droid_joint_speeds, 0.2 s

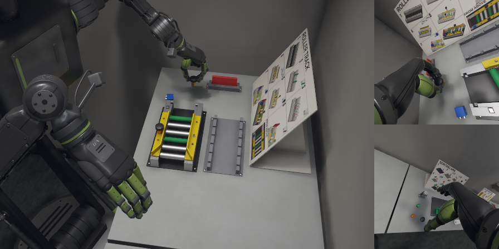R joints 82 49 -48 112 -115 104 -131, 487 -228 374, 0 0 -100, 100 0 0, 96, tips 15 -12 123, 21 106 124, 4 106 125, -13 107 122, -28 104 102. L joints 115 113 -136 134 31 -66 72, 301 453 107, -1 0 -100, -81 -58 1, 21, tips 15 -27 124, 24 -63 126, 6 -63 125, -10 -42 58, -22 -41 52. Torso joints 460. Base. Camera 807 -580 991, -33 64 -70, 88 47 1

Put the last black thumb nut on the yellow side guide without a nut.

[0.00, 0.00, 0.00, 0.00, 0.00, 0.00, 0.00, 0.00, 0.000, 0.000, 0.000, 0.000, 0.000, 0.000, 0.000, 0.000, 0.000, 0.000, 0.000, 0.000, 0.000, 0.000, 0.000, -0.41, -1.47, -0.14, 0.19, -0.23, -0.34, 1.61, 0.94, 0.000, 0.000, 0.000, 0.000, 0.000, 0.000, 0.000, 0.000, 0.000, 0.000, 0.000, 0.000, 0.000, 0.000, 0.000, -0.001, 0.000, 0.000, 0.00]
